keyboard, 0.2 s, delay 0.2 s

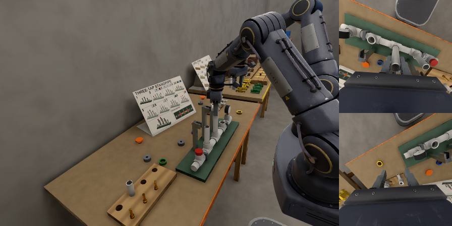R 383 387 1053, 0 100 0, -82 0 -58, 52. L 198 424 810, 1 100 -1, -32 0 -95, 24. Base. Camera 628, -4 45 89, 100 9 0

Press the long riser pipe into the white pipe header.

L> a1 f5 x10
